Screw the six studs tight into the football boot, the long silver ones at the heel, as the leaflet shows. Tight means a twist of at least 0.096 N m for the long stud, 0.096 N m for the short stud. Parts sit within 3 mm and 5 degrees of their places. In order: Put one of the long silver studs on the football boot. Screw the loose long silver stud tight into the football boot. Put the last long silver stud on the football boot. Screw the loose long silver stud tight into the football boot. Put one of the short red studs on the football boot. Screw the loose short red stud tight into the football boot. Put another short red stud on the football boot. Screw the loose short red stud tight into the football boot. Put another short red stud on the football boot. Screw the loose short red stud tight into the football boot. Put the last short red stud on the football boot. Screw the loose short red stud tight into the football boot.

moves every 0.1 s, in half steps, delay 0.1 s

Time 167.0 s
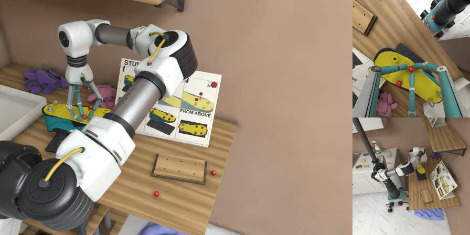C537 R433666462500600500400500502023t500482698i516505699m485511699e504579411

R504474493500484500500t500498501i502504500
R514454487500464500500t500496501i502503500m497501500
R538448471500444500500i502502500
R566460453500428500500m498501500
R593490436500412500500
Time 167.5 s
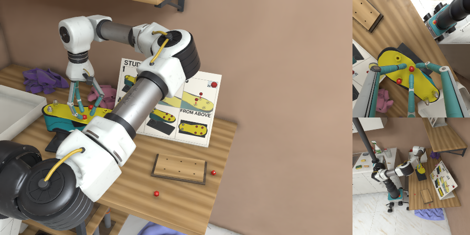C537 R436661459500600500402500482032t500478699i519511699m481512699e510578406

R611518423500400500500
R623542413500392500500
R629554410501386498500e617560395
R633566407501380498500e612566383
R636576407499376497500e603568374
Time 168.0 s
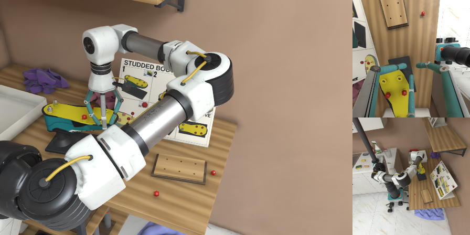C537 R457665446499600500430500429033t500478699i520511699m480512699e528585393

R630586408499376497500e592572370
R625592410498376499500e581572364
R617594417498380499500
R607594421498386499500
R597590429501394498500
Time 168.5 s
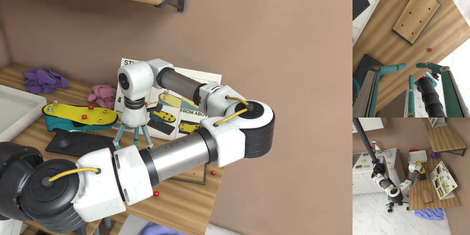C537 R483681429499600500505500400033t500478699i520511699m480512699e546599367

R583588438501404498500
R564582452501418498500
R544576464499432497500e512528448
R525554479499454497500
hold
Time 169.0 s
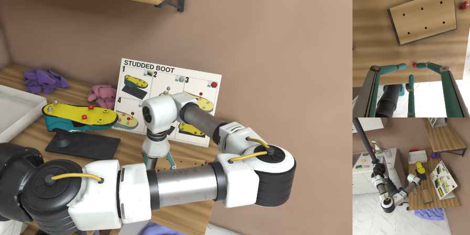C537 R499700417500600500566500424033t500478699i520511699m480512699e552609348

R502508496500490500500
R499500497
hold
hold
R499508497
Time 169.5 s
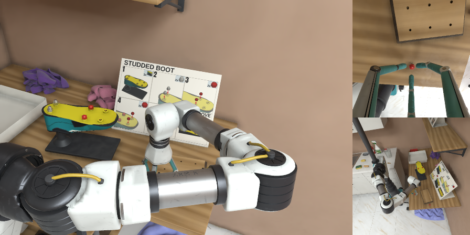C537 R500703417500600500571500430033t500478699i520511699m480512699e552609348

R499518497t500501500i499500500m501499500
R499526497t500504499i495497499m504497499
R499528497t500501500i499500500m501499500
R498524499
R498518499t500501501i499500501m501500501
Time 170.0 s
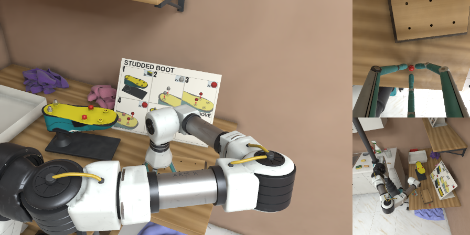C537 R501707416500600500571500429029t500479699i518510699m482510699e552611348

Rt500505500i497498500m506496500
R498504499t500505500i496497500m504498500
R498500499t500506500i496497500m504497500
Ri496498500m503498500
Rt500502499i497499499m503498499
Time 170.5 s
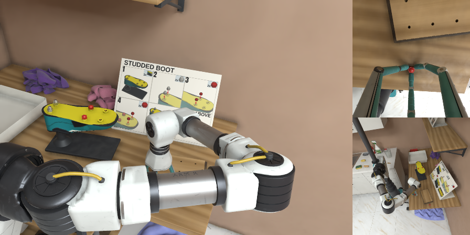C537 R501709416500600500571500429017t500486700i514508700m487507700e552611348

Rt500508497i489494496m510494496
Rt500514494i482490492m517490492
Rt500516494i480488491m520489491
hold
Rt500514495
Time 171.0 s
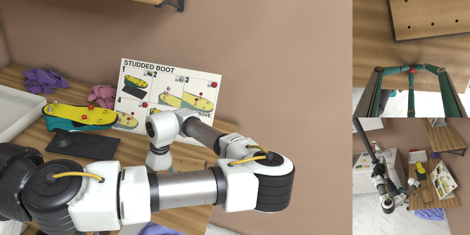C537 R501709416500600500571500429014t500488698i512507699m489507699e552612348

R498494499m519489492
R496488498
R496482500
R496476500
R496472500
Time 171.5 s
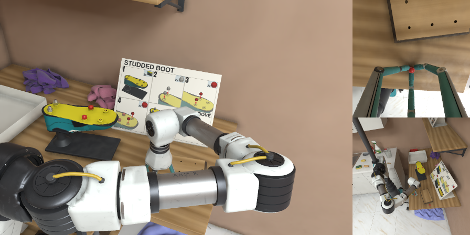C537 R501708416500600500571500429014t500488698i512507699m489507699e552611348

R496470498
R496476498
hold
R498492499
hold
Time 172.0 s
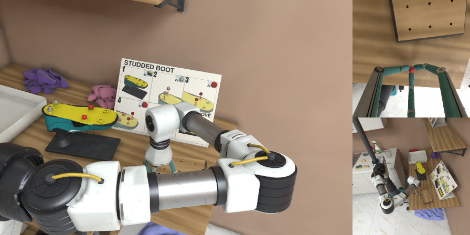C537 R501703416500600500571500429014t500488698i512507699m489507699e552610347

hold
R497470501500482500500
R496442503500462500500
R492408507500438500500e500472491
R484386514500422500500e496464503
R470368527500406500500e491454525
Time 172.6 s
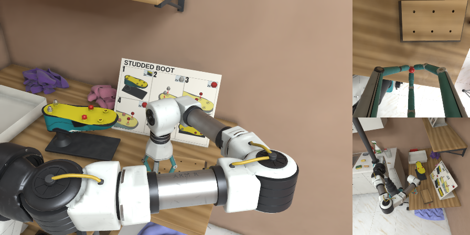C537 R500695417500600500584500446014t500488698i512507699m489507699e552607347

R454358544500394500500e485446549
R436362566500382500500
R419374588500376500500t500513495i480487491m520490492
R404394608500370500500
R392416622500368500500
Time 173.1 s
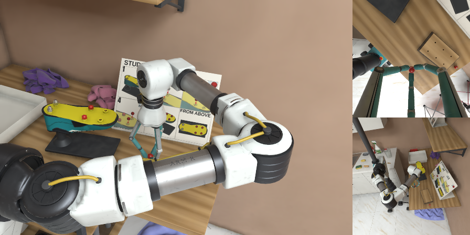C537 R490669429500600500599500517014t500488698i513507699m489507699e546595364

R388440631500366500500e422462651
R384458638500368500500
R383476635502372501500
R385494627502378501500
R394506618502386501500
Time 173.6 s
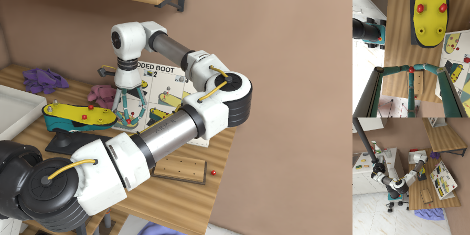C537 R469659454500600499549501587014t500488698i513507699m489507699e528590394

R404512608502396501500
R417514592503412499500
R433514575504428500500e431512561
R454510548502452501500
R476506524502472501500
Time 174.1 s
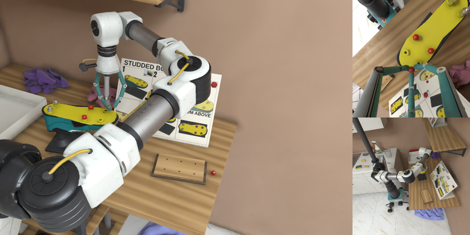C537 R453661473500600499492501600014t500488698i513507699m489507699e514593409

Rt500513496i478489490m518490492
hold
R498496499503500499500
R498498499
hold
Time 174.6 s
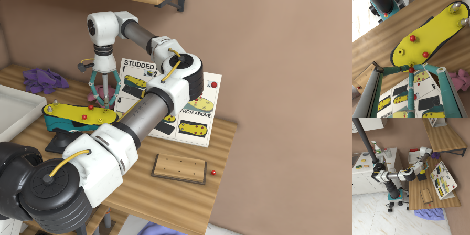C537 R450662476500600500480500598014t500487698i512507699m489507699e511593411

hold
R496498498
R495500497500496500500
R491504495500490500500
R490508493500486500500
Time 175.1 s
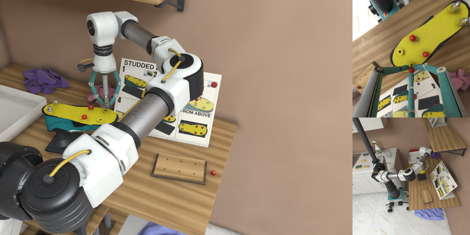C537 R450663476500600500478500598014t500487698i512507699m489507699e511593411

R489510492500486500500
R490510493500490500500
R493510496
R495510497
R496512498
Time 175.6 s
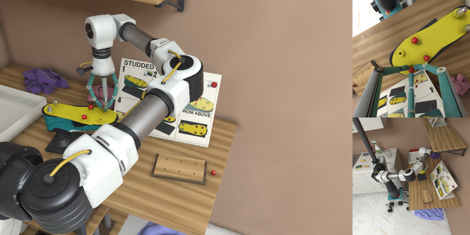C537 R449665475500600500472500596014t500487698i512507699m489507699e511594411

R496510498
R498510499
hold
Ri481488491m522491491
R496498498
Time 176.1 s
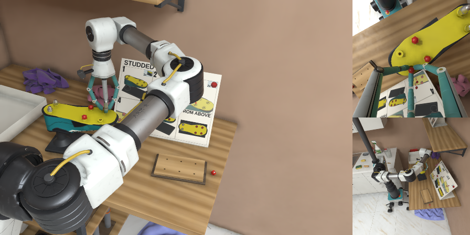C537 R449667475500600500472500596014t500487698i512507698m488506699e511595411

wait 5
R496498498500548500500
R496498498500598500500
R496498500500640500500
R494498499500658500500t500513496i479491491m520489491
R494498499500664500500e496482498
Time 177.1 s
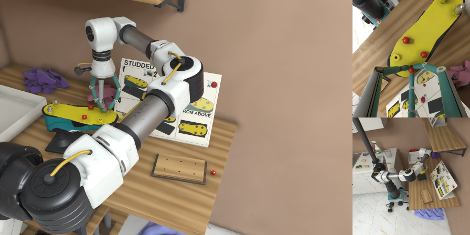C537 R449667475500600500521500598014t500487698i513504698m490509698e511594411

R496498500500666500500i478493492m519487492e497480496
R496498500500666500500e497480496
R497498501500666500500e497484496
R497498501500666500500e497484496
R498498499500666500500t500512496i477492491m519487491e498480495
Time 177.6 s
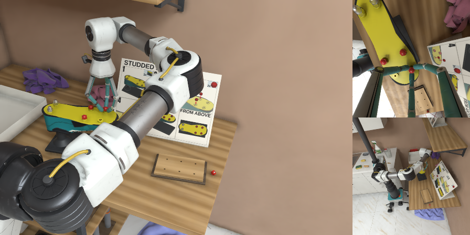C537 R449667475500600500597500524014t500488699i513506699m489508699e510590411

R498498499500668500500
R498498499500668500500
R498500499500666500500i477493491m519487491
R498498499500666500500
R496498498501666498500e490476497
